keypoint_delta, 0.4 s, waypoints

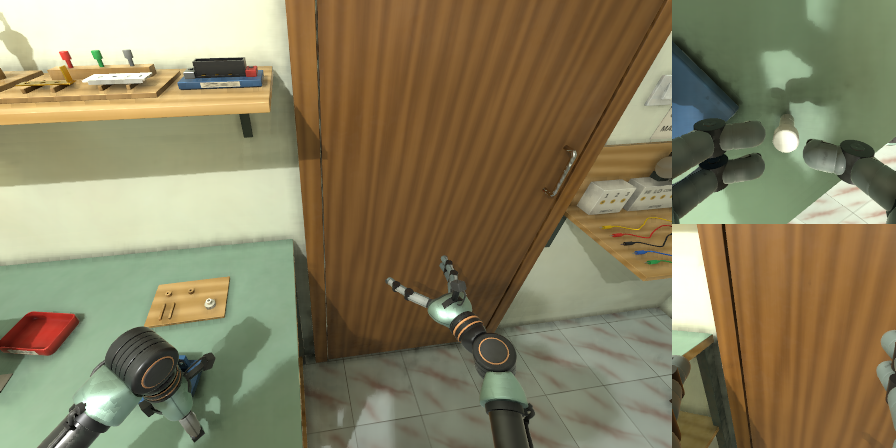R 198 545 490, -36 7 93, 93 -4 36, 126, tips 0 -75 146, 12 74 147, -12 74 147. L -285 660 226, -3 100 3, 71 4 -70, 22, tips 0 20 129, 12 -19 130, -12 -19 130. Base. Camera 699, 0 63 78, 100 0 0

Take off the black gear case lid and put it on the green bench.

R500500500 L461445546497500503503501496t500500500i500500500m500501500 B500500500
